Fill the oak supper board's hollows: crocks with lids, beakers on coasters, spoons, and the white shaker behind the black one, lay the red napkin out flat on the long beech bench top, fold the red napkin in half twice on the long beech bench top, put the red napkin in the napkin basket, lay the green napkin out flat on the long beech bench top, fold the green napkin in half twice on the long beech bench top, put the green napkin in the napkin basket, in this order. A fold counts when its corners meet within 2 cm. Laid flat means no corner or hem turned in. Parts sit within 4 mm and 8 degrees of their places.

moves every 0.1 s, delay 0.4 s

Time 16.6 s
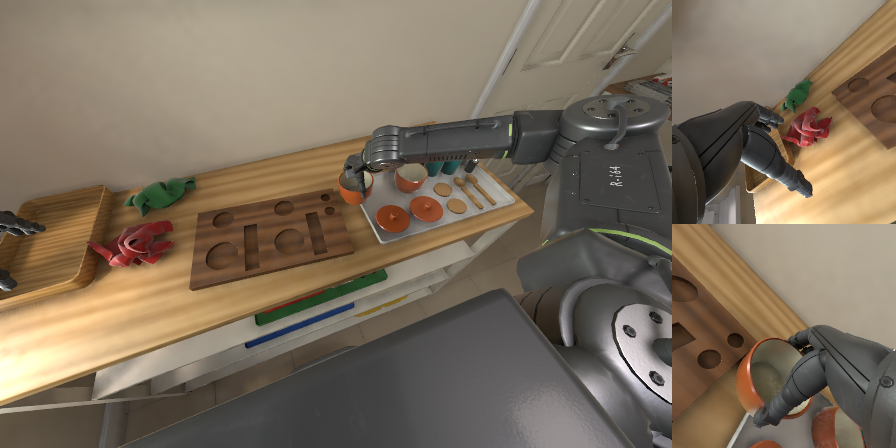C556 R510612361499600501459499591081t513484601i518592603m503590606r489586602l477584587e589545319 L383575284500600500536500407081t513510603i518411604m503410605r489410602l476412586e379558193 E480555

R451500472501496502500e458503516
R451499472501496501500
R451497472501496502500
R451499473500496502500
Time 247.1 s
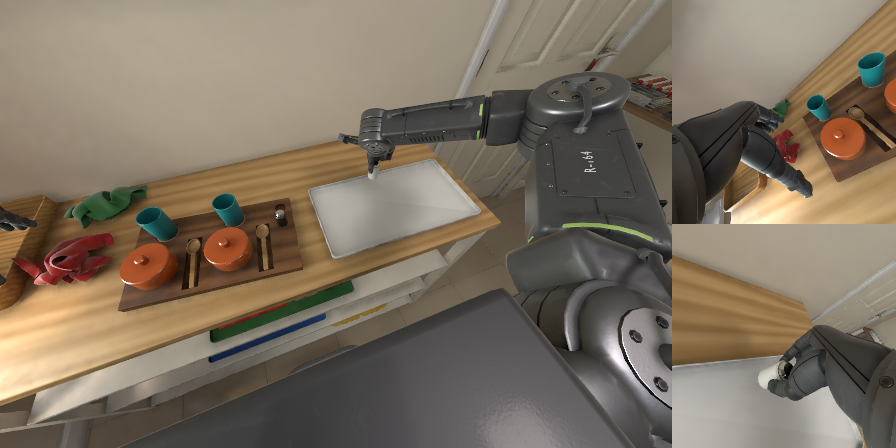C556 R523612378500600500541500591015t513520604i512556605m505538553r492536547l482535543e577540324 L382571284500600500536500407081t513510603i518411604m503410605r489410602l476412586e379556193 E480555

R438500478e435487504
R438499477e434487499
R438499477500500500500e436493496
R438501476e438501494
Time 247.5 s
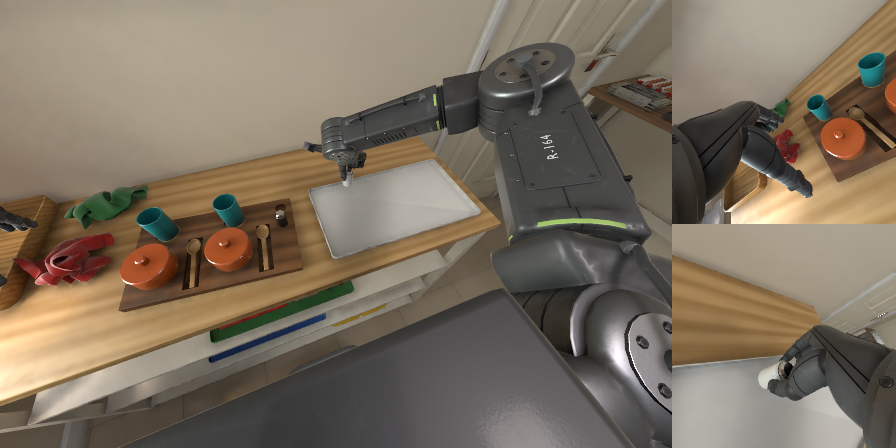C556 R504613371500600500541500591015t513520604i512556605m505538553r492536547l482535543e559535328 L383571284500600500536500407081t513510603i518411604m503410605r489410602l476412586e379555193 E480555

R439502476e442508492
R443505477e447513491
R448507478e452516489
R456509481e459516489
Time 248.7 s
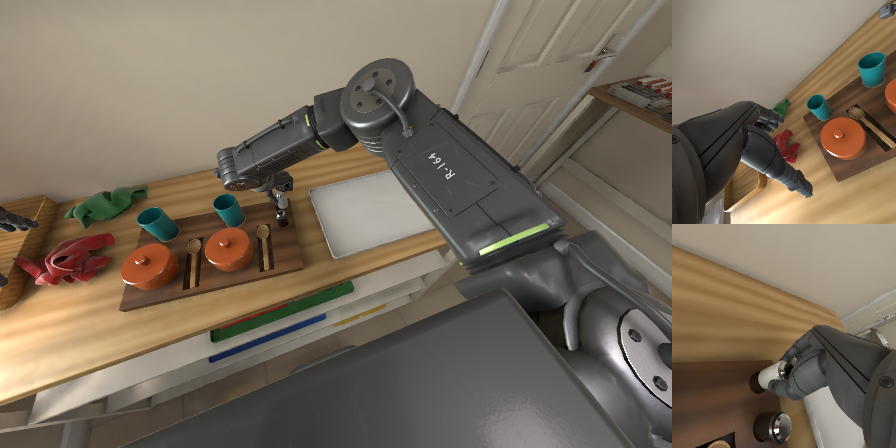C556 R460618354501600500541500591014t512520604i512556605m505538553r492536547l482535543e517539321 L383572284500600500536500407081t513510603i518411604m503410605r489410602l476412586e379556193 E480555

hold
hold
R502499500
R503499500
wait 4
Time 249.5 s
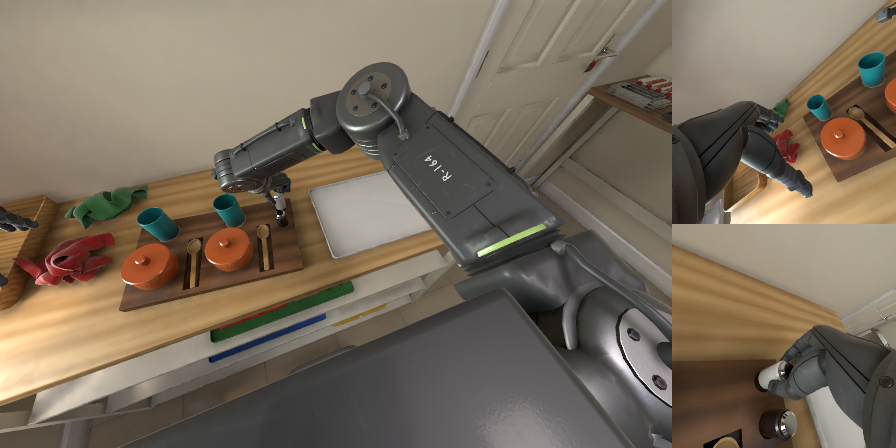C556 R459618354500600500541500591014t512520604i512556605m505538553r492536547l482535543e517540321 L383572284500600500536500407081t513510603i518411604m503410605r489410602l476412586e379556193 E480555

R501500499
R500501498
R500502498
R500503498
R501504498
R501504498
R501504499
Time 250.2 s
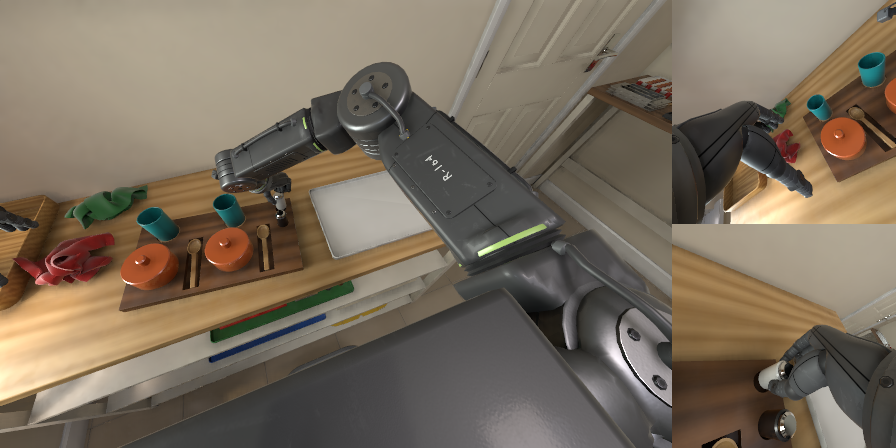C556 R459618354500600500541500591014t512520604i512556605m505538553r492536547l482535543e517540321 L383572284500600500536500407081t513510603i518411604m503410605r489410602l476412586e379556193 E480555

R501504500
R501504500
R502505500
R502505500
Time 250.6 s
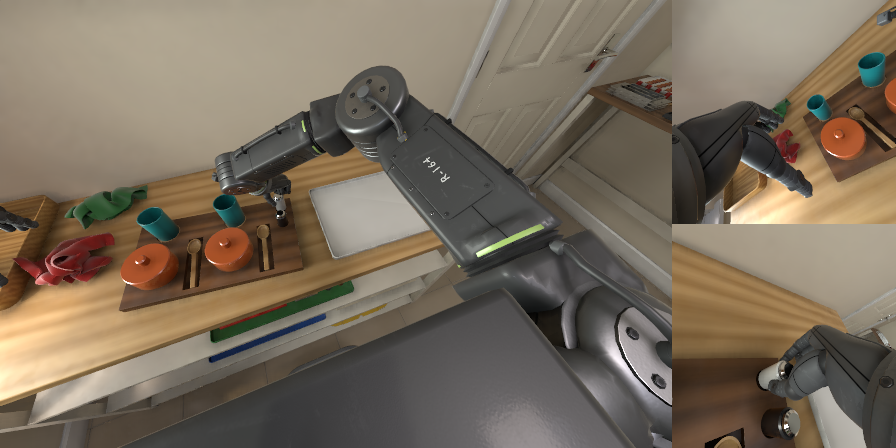C556 R459620353500600500541500591014t512520604i512556605m505538553r492536547l482535543e516541321 L383572284500600500536500407081t513510603i518411604m503410605r489410602l476412586e379556193 E480555

R502504499t502515496
R501503499
hold
hold
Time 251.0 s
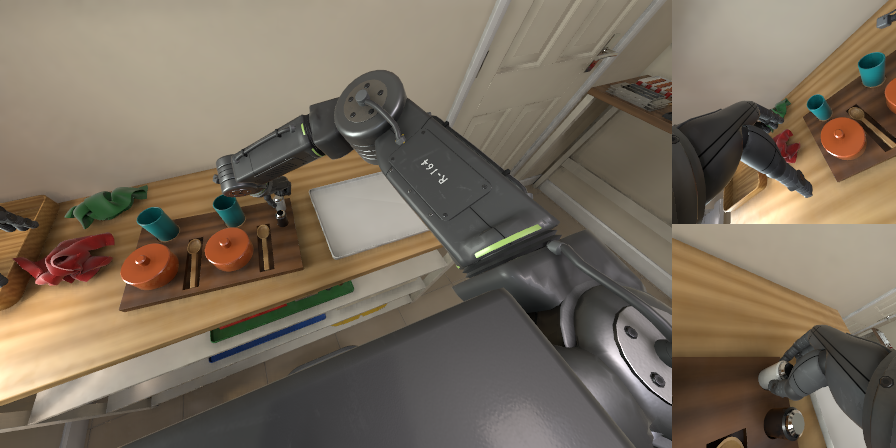C556 R459621354500600500541500591014t512520604i512556605m505538553r492536547l482535543e516542321 L383572284500600500536500407081t513510603i518411604m503410605r489410602l476412586e379556193 E480555

hold
Rt500507499i501493499
Rt500499500i500499500
Ri500501500
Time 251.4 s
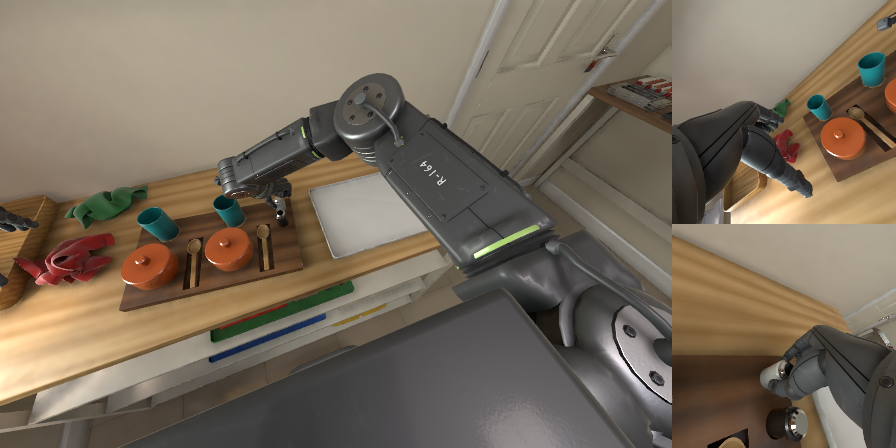C556 R459622354500600500541500591014t512520604i512556605m505538553r492536547l482535543e516543321 L383572284500600500536500407081t513510603i518411604m503410605r489410602l476412586e379556194 E480555

Rt500499500i500501500
Rt500498500i500502500
Rt500497500i500503500
Rt500492500i500509500m500499503r500500502l500498502
Ri500509500m500499506r500499503l500499502
Rm500499506r500498506l500498505
Rm500500505r500500504l500500503
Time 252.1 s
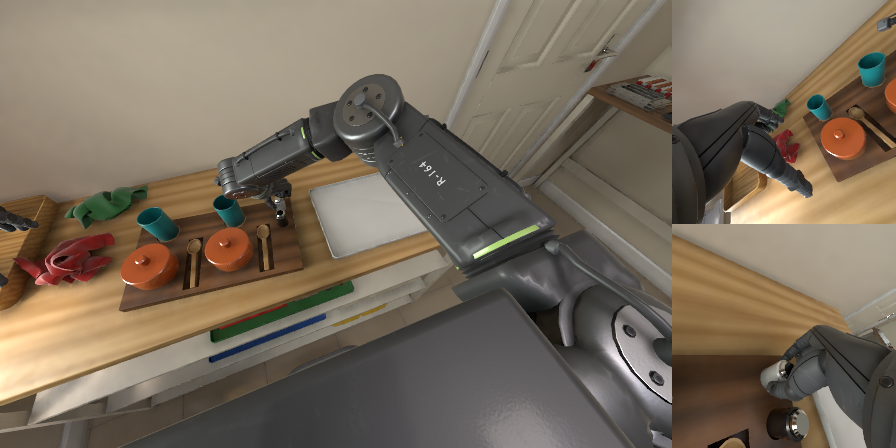C556 R459622353500600500541500591019t512517605i512559605m505538553r492536547l482535543e516543321 L383572284500600500536500407081t513510603i518411604m503410605r489410602l476412586e379556193 E480555

Rm500500504r500500503l500500502
Rr500500503l501500503
hold
hold
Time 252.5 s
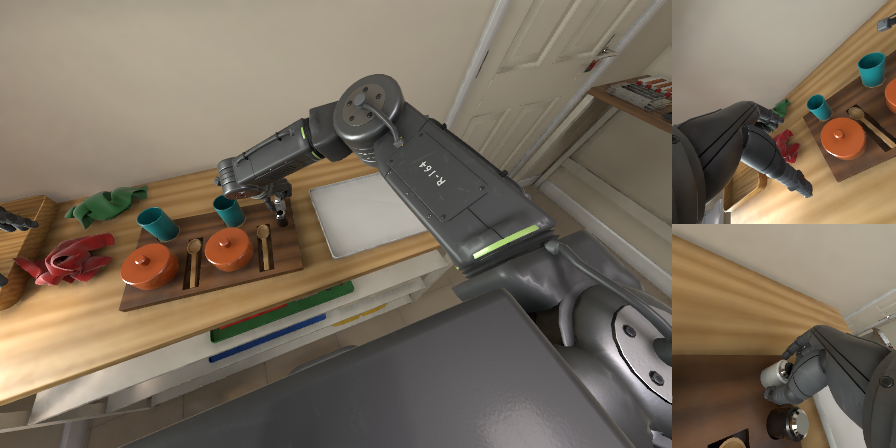C556 R459622353500600500541500591030t512510605i512568605m505536560r492534552l482533547e516543321 L383572284500600500536500407081t513510603i518411604m503410605r489410602l476412586e379556193 E480555

R501495500
R501489500
R502481499
R502474499e501480498
R502470499e500476497
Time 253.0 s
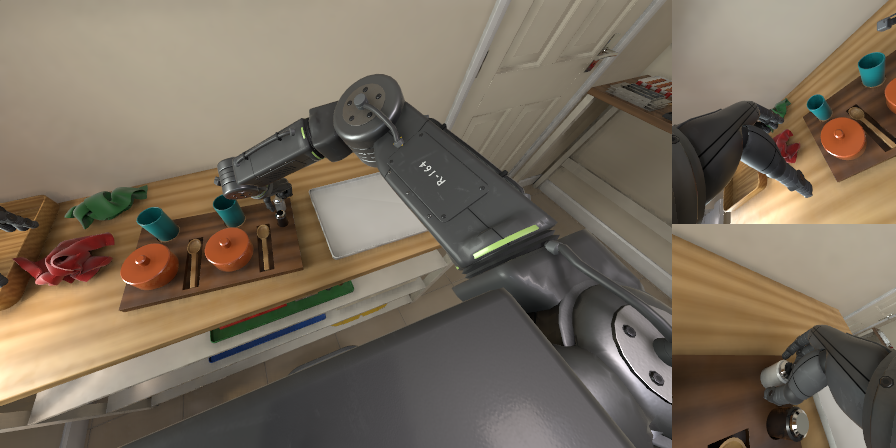C556 R459622353500600500541500591030t512510605i512568605m505536562r492534555l483533550e516543321 L383572284500600500536500407081t513510603i518411604m503410605r489410602l476412586e379556193 E480555

R501469500e499473495
R501472500e499478495
R501477500
R501485500
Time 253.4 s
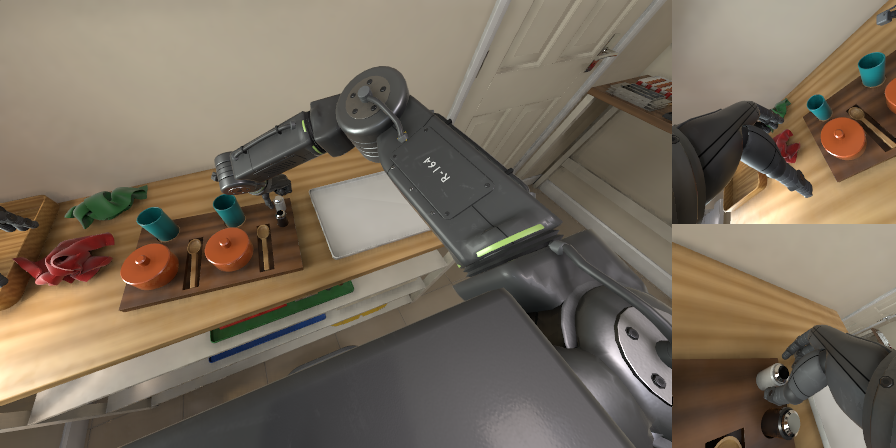C556 R459617353500600500541500591030t512510605i512568605m505536562r492534555l483533550e517538321 L383572284500600500536500407081t513510603i518411604m503410605r489410602l476412586e379556193 E480555

R502491499
hold
hold
hold
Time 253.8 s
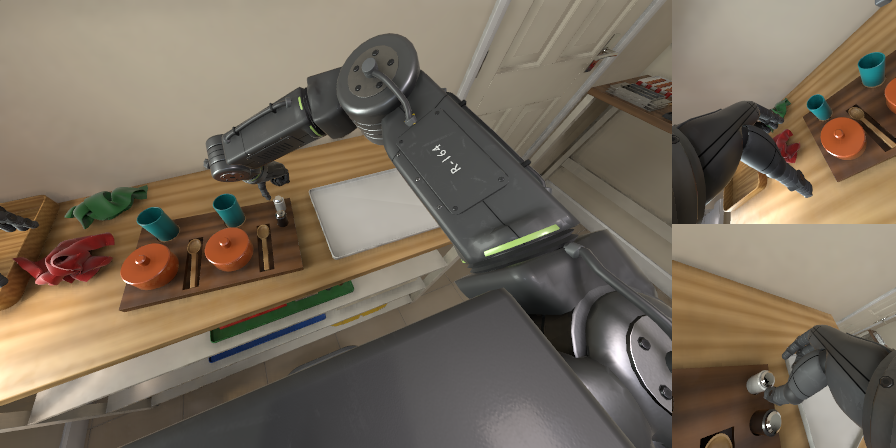C556 R459608354500600500541500591030t512510605i512568605m505536562r492534555l483533550e517531320 L383571284500600500536500407081t513510603i518411604m503410605r489410602l476412586e379555194 E480555

hold
E507498
E528494
E559488
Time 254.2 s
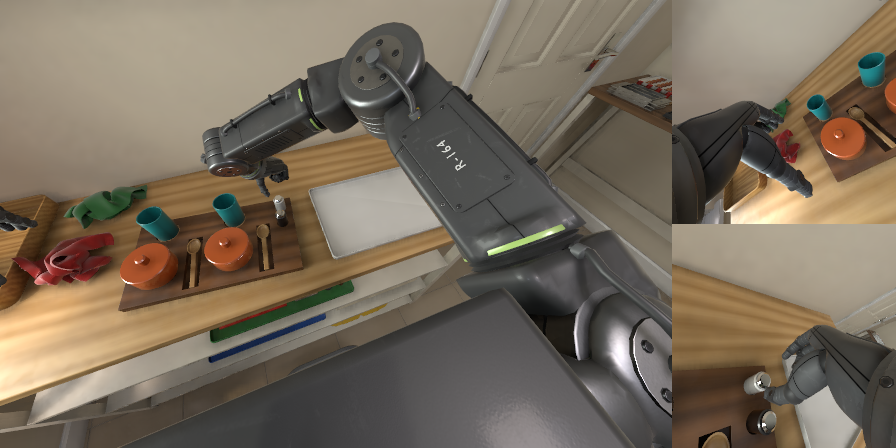C556 R459607354500600500541500591030t512510605i512568605m505536562r492534555l483533550e517530320 L383571284500600500536500407081t513510603i518411604m503410605r489410602l476412586e379555193 E480555

E593481
E621476
E640472
E647471
E641472
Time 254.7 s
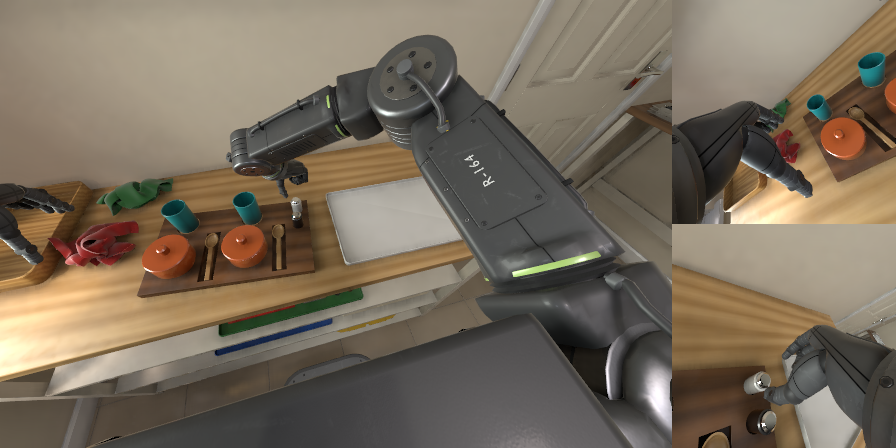C554 R484608359500600500558500581030t512510605i512568605m505536562r492534555l483533550e535531314 L396572306500600500517500402081t513510603i518411604m503410605r489410602l476412586e375556218 E491553

E623475
E594481
E558488
hold
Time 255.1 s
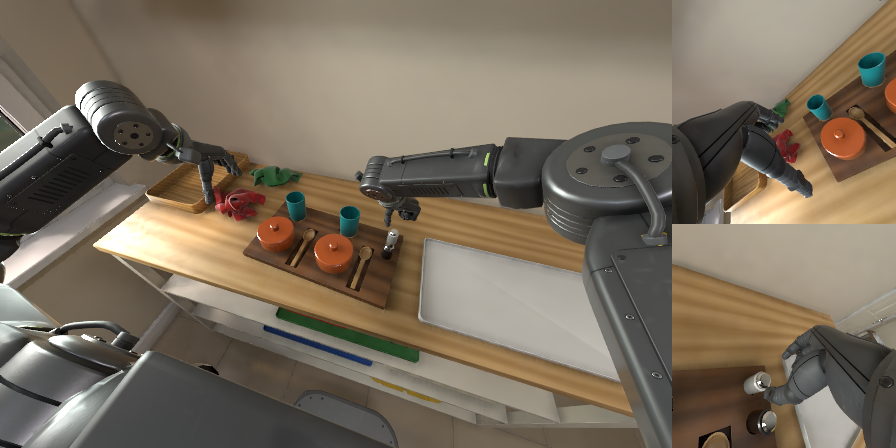C547 R561610345500600500594500534030t512510605i512568605m505536562r492534555l483533550e577534280 L458575351500600500458500409081t513510603i518411604m503410605r489410602l476412586e391559290 E526546

hold
hold
hold
hold
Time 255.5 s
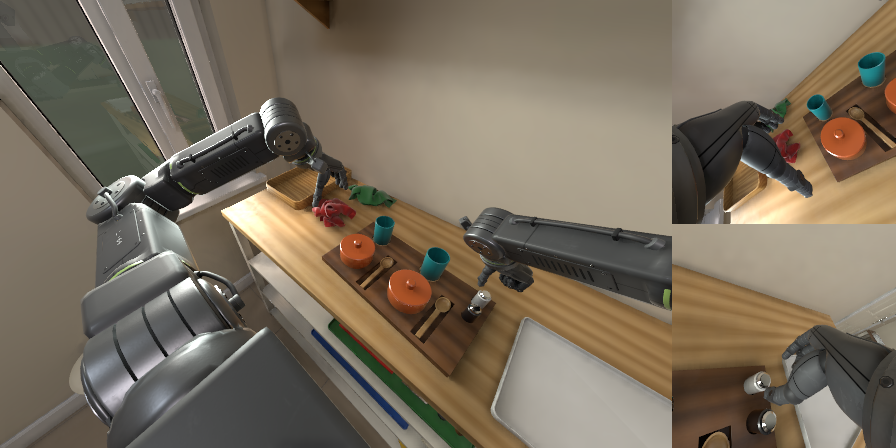C543 R596612320500600500600500503030t512510605i512568605m505536562r492534555l483533550e590535252 L500576358500600500432500427081t513510603i518411604m503410605r489410602l476412586e417560322 E544542

hold
E499499
E491485
E474457
E453423
E435392
E423372
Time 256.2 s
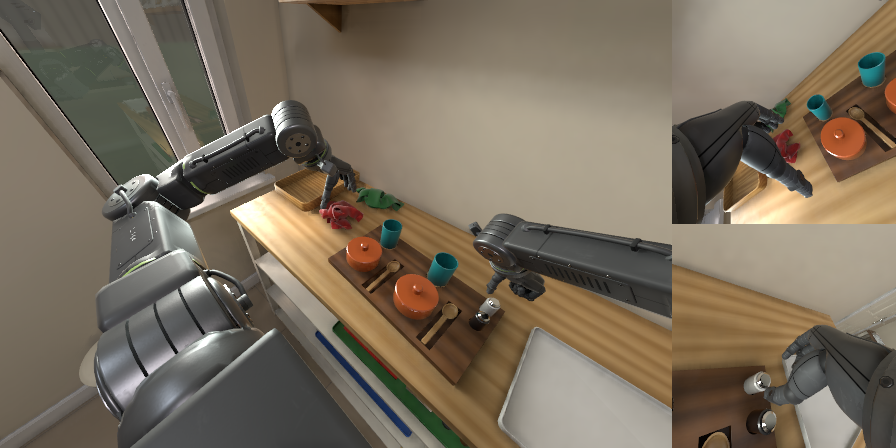C543 R596612319500600500600500502030t512510605i512568605m505536562r492534555l483533550e591536252 L501577358500600500431500427081t513510603i518411604m503410605r489410602l476412586e417561322 E545541

E421368
E429381
E445409
E467445
